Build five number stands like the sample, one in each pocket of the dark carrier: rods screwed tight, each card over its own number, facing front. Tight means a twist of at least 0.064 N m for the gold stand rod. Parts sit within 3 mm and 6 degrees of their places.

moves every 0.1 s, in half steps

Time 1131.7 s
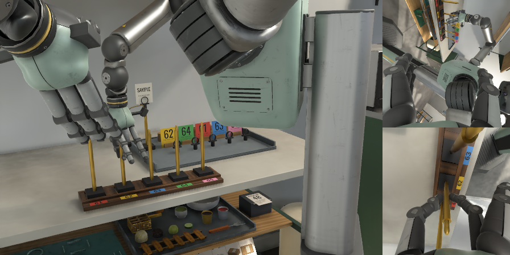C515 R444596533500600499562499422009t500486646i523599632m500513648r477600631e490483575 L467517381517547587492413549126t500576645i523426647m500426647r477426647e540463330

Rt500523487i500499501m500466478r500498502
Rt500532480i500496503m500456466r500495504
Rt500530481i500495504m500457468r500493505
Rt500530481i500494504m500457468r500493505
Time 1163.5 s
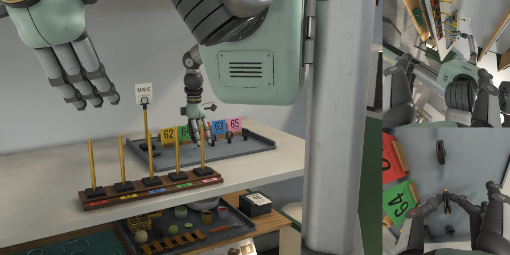C515 R500615633500600500542500409011t500485645i523583643m500514646r477582643e549498600 L467506381517547587492413549126t500576645i523426647m500426647r477426647e540452329

R501470497
R498460495
R494456485
R480452469
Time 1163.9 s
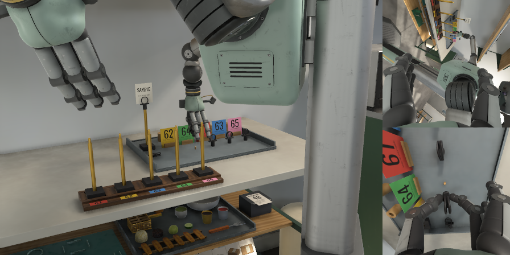C515 R498607631499600500542500409011t500485645i523583643m500514646r477582643e553496600 L467506381517547587492413549126t500576645i523426647m500426647r477426647e540452329

R472454456
R463450446497500499500
R461448441
R460450439e486482502 Le502500499
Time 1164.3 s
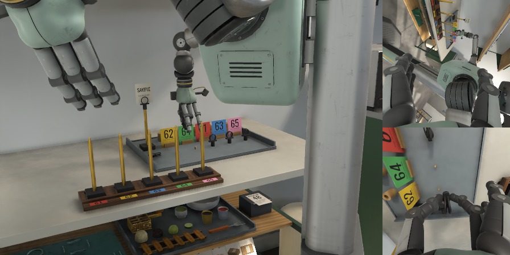C515 R490596619500600499542499409011t500485645i523583643m500514646r477582643e554494600 L467506381517547587492413549126t500576645i523426647m500426647r477426647e540453329

R459452437497502499500
R462452438
R465452441
R463450440
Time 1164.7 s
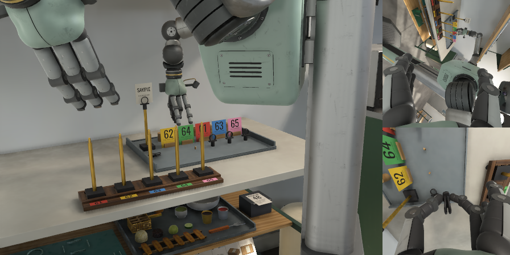C515 R481586606500600498542498409011t500485645i523583643m500514646r477582643e550491600 L467506381517547587492413549126t500576645i523426647m500426647r477426647e540452329

R463452440497500499500
R463454440
R463452440497500499500e462474497
R459452442e456462495
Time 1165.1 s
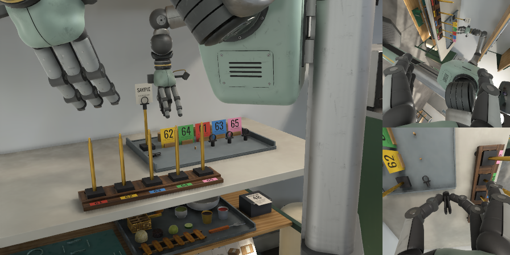C515 R473576593501600497542497409011t500485645i523583643m500514646r477582643e543487600 L467506381517547587492413549126t500576645i523426647m500426647r477426647e540452329

R459454442497502499500e450458491
R459462437e449460489
R458470433e443460486
R458480433
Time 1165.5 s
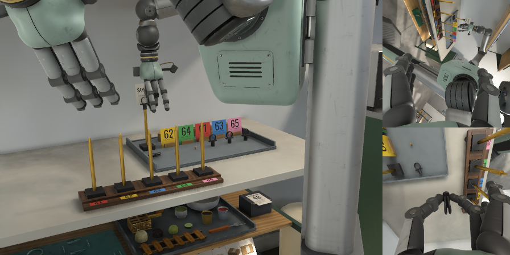C515 R463568580501600496541496409011t500485645i523583643m500514646r477582643e532478598 L467506381517547587492413549126t500576645i523426647m500426647r477426647e540452329

R457488432
R454494431
R454498431497500499500e435484476
R454498431
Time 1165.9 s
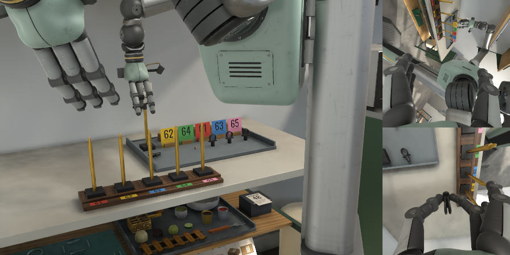C515 R453568565502600495541495409011t500485645i523583643m500514646r477582643e518474593 L467506381517547587492413549126t500576645i523426647m500426647r477426647e540452329

R454496431
R456496430
R455496428
R458498429498500501500
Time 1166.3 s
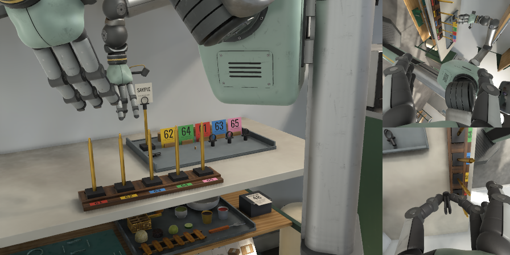C515 R442567549502600495541495409011t500485645i523583643m500514646r477582643e504473586 L467506381517547587492413549126t500576645i523426647m500426647r477426647e540452330

R456498430e440494459
R453498429
R453500429
R458500433
